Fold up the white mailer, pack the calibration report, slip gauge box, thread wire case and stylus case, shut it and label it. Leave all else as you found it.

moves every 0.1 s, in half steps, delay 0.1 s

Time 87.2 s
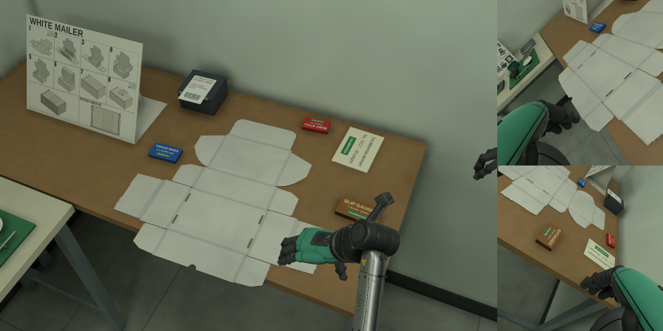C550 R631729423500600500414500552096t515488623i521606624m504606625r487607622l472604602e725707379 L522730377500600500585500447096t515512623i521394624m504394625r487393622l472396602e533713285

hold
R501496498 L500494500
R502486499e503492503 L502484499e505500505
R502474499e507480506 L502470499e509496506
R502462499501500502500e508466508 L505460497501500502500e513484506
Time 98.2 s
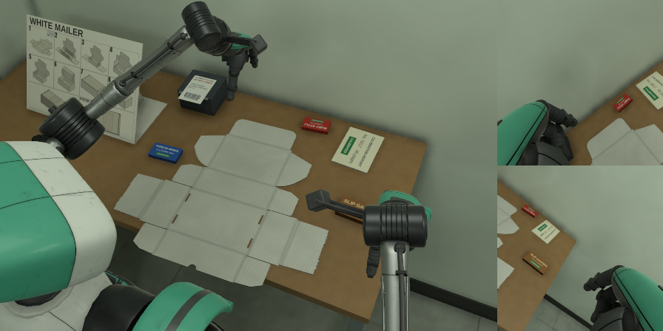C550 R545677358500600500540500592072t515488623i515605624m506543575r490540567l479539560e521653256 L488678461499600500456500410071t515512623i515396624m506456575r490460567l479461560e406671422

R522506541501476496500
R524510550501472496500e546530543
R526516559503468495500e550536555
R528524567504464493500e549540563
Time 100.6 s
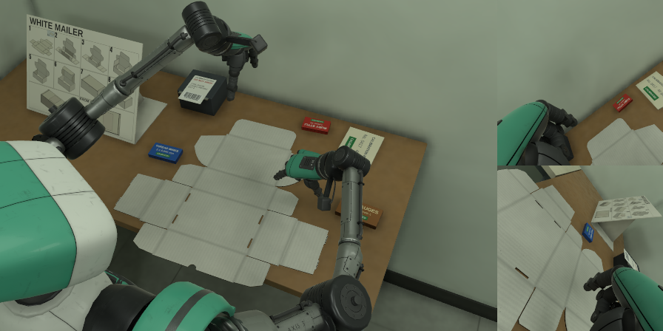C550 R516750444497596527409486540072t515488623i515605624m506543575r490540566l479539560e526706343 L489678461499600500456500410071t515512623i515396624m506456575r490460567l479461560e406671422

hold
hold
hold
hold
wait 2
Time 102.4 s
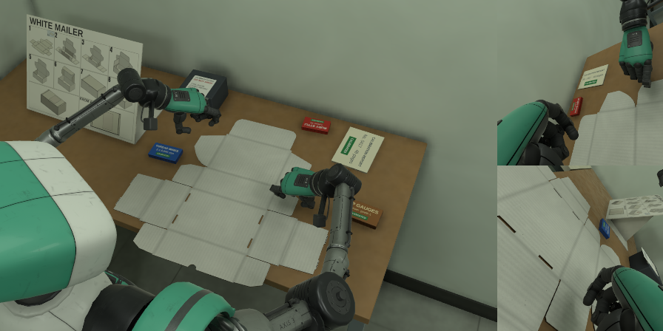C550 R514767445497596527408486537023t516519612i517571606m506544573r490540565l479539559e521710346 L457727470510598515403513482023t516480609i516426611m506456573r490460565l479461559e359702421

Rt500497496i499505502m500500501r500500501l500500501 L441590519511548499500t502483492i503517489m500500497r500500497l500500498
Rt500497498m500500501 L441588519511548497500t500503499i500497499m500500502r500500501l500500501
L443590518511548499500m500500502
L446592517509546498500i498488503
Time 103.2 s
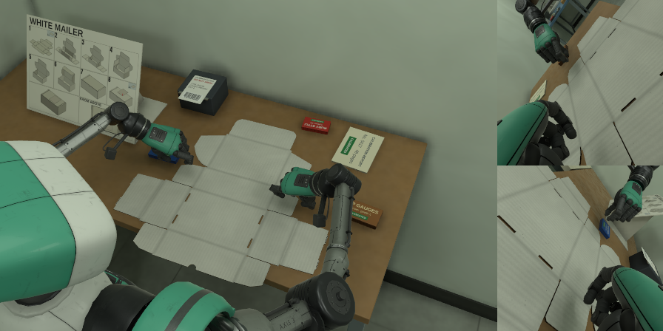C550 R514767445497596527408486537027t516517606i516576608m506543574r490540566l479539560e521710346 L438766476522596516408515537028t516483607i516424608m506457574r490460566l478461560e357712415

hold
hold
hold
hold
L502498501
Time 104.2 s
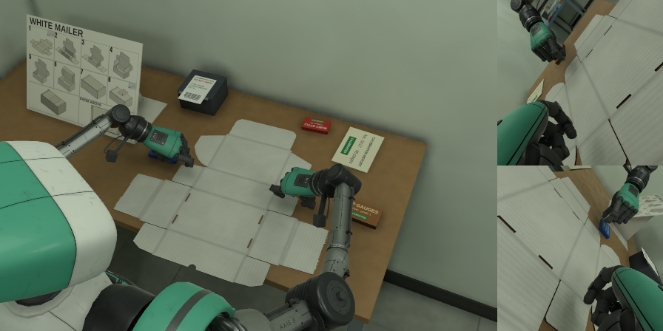C550 R514767445497596527408486537027t516517606i516576608m506543574r490540566l479539560e521710346 L438766477522596517408514538028t516483607i516424608m506457574r490460566l478461560e358712415

R486542507 L504548499
R488542505 L504552499
R495526503 L502538499e511504499
R495514503 L505524495
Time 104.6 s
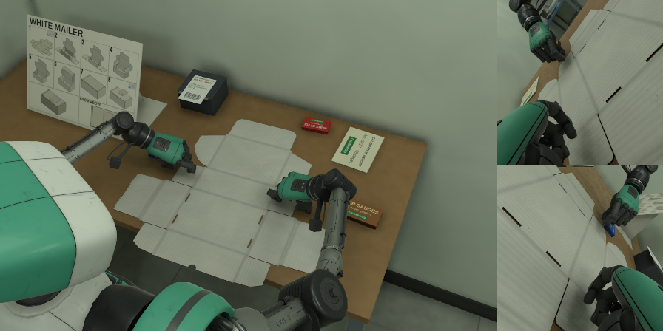C550 R512774446496596527408486537027t516517606i516576608m506543574r490540566l479539560e517712349 L439775476522596517408514538028t516483607i516424608m506457574r490460566l478461560e362714414

R489510501 L507512496
R486510505 L512510493
R486510507 L516510494t501500500
R490508506 Lt502500500
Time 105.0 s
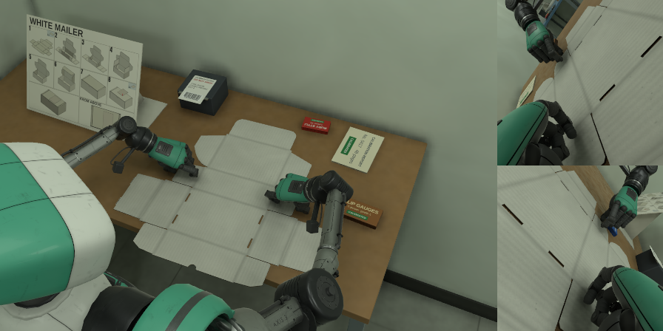C550 R510774446497596527408487537027t515518606i516576608m506543574r490540566l479539560e516712349 L440776475522596518408514538028t515483607i516424608m506457574r490460566l478461560e362714414

Rt501500500
hold
hold
R507504498499502502500t501501500 L520504501498502499500t502499499
R520500495499504502500 L534498503498506499500
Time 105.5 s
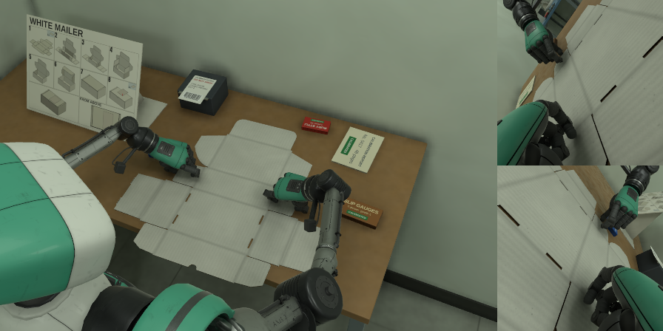C550 R510774447498596527408487538028t516516607i516576608m506543574r490540566l479539560e516712350 L440776475521596518408513537029t515484607i516424608m506457574r490460566l478461560e363714414

R529500493501506502500 L542496505499508498500t501498499
R525500492501506502500 L538496504501506498500
R514498493t501502499 L527496501501504498500
R502496499 L513492497t499498499
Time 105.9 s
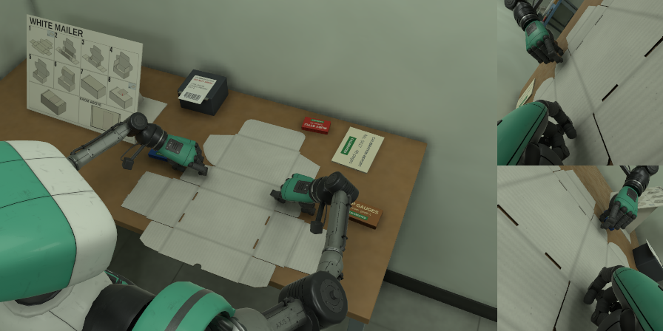C550 R515774446498596527410487541028t516516607i516576608m506543574r490540566l479539560e518712347 L447776477522596517410513541029t518483607i516424608m506457574r490460566l478461560e370713416

R495488503t500502499 L507486498
R491480504 L505480495
R489472503 L510472494t499498499
R486466505t498502499 L513468491
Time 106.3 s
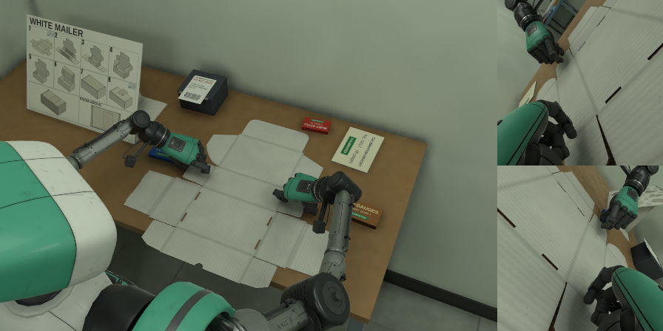C550 R516771445498596527410487542028t517516607i516576608m506543574r490540566l479539560e520712346 L448773477522596517410514542028t517483607i516424608m506457574r490460566l478461560e370712417

R481464507 L520464489t499498499
R478466511t498503499 L522466487t499497499
R481476509 L517476490
R490488506t499503499 L509490496
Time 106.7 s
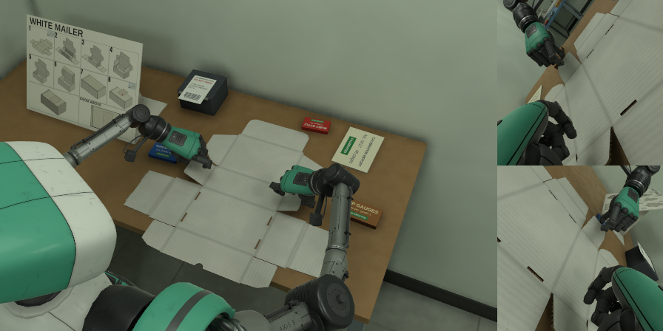C550 R514765446498596527410486542028t516516607i516576608m506543574r490540566l479539560e521711346 L450767476522596517410514542028t516483607i516424608m506457574r490460566l478461560e369711417

R512500495t500503499 L490500506t500498499
R528506487t500502499 L474502514t500499499
R536522483t500499500 L474502512t500501500
R529534485
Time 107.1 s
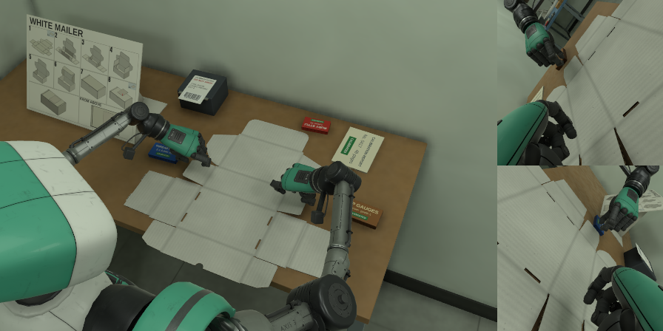C550 R515764445498596527410486541025t516519606i516576608m506543574r490540566l479539560e521711345 L449766477523596517410514542026t516481606i516424608m506457574r490460566l478461560e367711417

R517526490
L500498500
R500500500
hold
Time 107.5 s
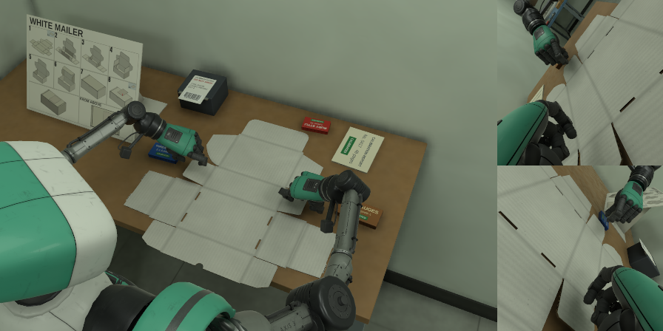C550 R520769443497596527410486541027t516518606i516576608m506543574r490540566l479539560e521711345 L447766477523596517410514542027t516482606i516424608m506457574r490460566l478461560e367711417

hold
hold
L501500498
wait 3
R500500500 L531502484
R500502500 L565504468
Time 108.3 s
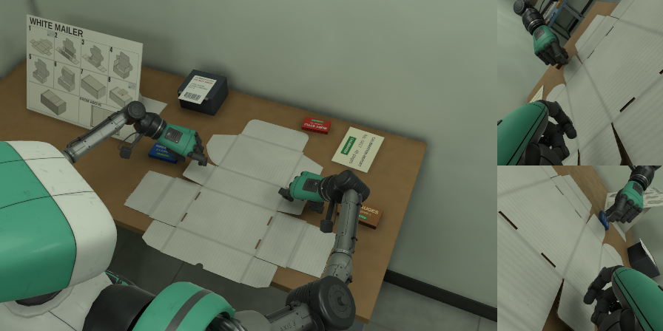C550 R520769443498596527410486541027t516518606i516576608m506543574r490540566l479539560e521711345 L447766477523596517410514542027t516482606i516424608m506457574r490460566l478461560e367711417

R500516500 L579512461
R498528501 L571520465e536506497
R486522505 L560530470
R477508510 L547534477
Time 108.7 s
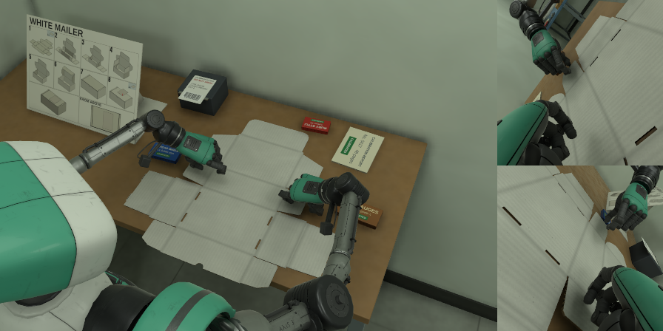C550 R519773444498596527410486541027t516518606i516576608m506543574r490540566l479539560e519712346 L463769469522596516410514542027t516482606i516424608m506457574r490460566l478461560e376713416

R472490511 L531534485
R475476510 L514528493
R475468510t501499500 L503516497
R469466515 L501504498t501501501
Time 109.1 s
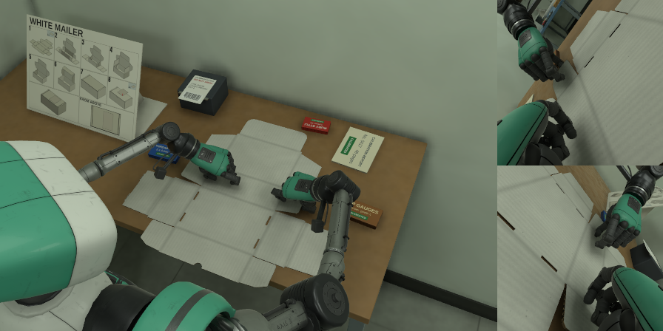C550 R514771446498596527410486541027t516518606i516576608m506543574r490540566l479539560e519712346 L469776467523596516410514542027t516482606i516424608m506457574r490460566l478461560e380714415

R464466517e503490505
R464468517e502490507
R464472517e498494508 Lt501501500
R462478519e495498511
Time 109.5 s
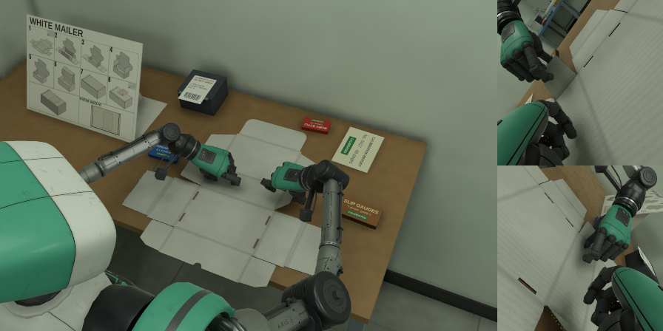C550 R508764449498596527410486541028t517517607i516576608m506543574r490540566l479539560e519711347 L469776467523596517410514542027t516482606i516424608m506457574r490460566l478461560e381714415

R462486519t499500500 Lt501502500
R462496519
R467512516
R472530513
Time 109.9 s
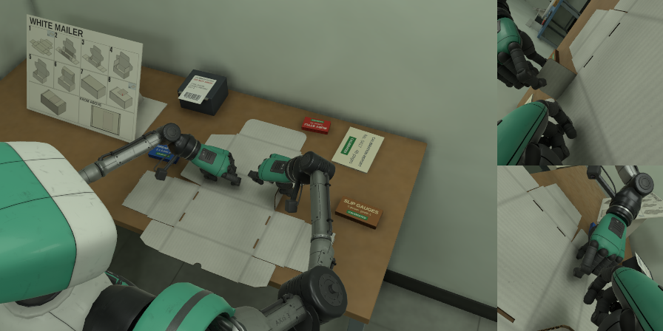C550 R500761452498596527410486541028t516517607i516576608m506543574r490540566l479539560e517711350 L469776467522596517410514542028t515483606i516424608m506457574r490460566l478461560e381715415

R484544506
R493548502t500501500 Lt502501501
R500546500
R505552497m500498499 L495500503t502501500
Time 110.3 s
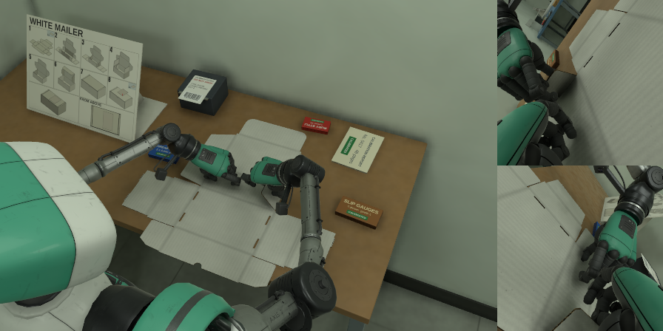C550 R495767454498596528410486541029t515517607i516576608m506546576r490540566l479539560e513712352 L469776466523596517410514542028t515483607i516424608m506457574r490460566l478461560e381714415

R511546497m500497498 L477486515
R508518502t501500500m500498498 L456466526
R502506499m500499499 L434456532t499500500
Rt500497501 L420462537
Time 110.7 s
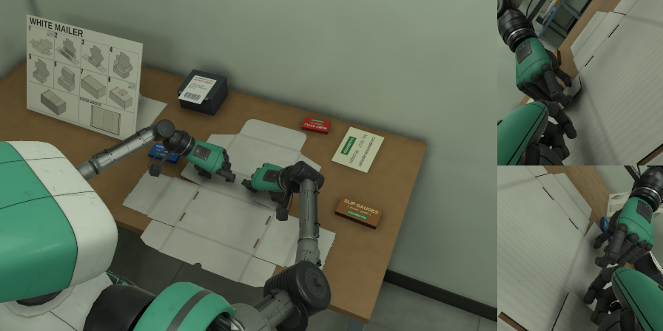C550 R496773455498596527410486542026t517520606i516576608m506544575r490540566l479539560e511713353 L464772469523596517410514542029t518483607i516424608m506457574r490460566l478461560e376714416

L420484537t499499500
L432508531
Rt501497501 L455526523
L476534514
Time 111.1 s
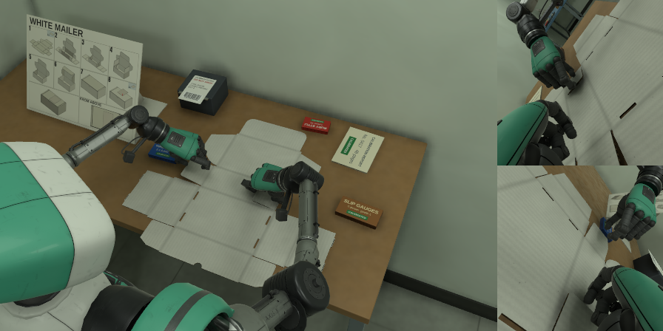C550 R495773454498596527410486542026t516518606i516576608m506543574r490540566l479539560e511713353 L448768476523596517410514542028t516483607i516424608m506457574r490460566l478461560e367712416

L497532503
Rt501496500 L511524497
L520510493
L523500492
